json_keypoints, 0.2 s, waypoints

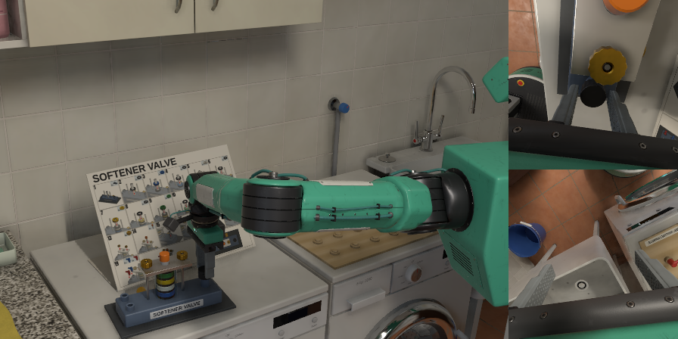R 460 -332 216, 0 0 -100, 0 100 0, 110. L 287 666 91, 1 0 -100, 98 21 1, 40. Base. Camera -1030 911 869, 90 -25 -37, -26 -97 2
{"right": {"points": [460.6, -332.1, 336.4, 460.4, -397.2, 216.5, 460.3, -267.2, 216.4]}, "left": {"points": [285.6, 666.5, 211.2, 316.4, 672.3, 91.5, 257.3, 659.8, 90.9]}, "base": [0.0, 0.0, 0.000]}

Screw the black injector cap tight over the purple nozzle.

{"right": {"points": [460.5, -332.3, 336.2, 460.4, -397.3, 216.2, 460.4, -267.3, 216.3]}, "left": {"points": [285.8, 667.3, 211.4, 310.0, 685.5, 91.4, 263.4, 647.2, 91.3]}, "base": [-0.1, 0.2, 0.000]}
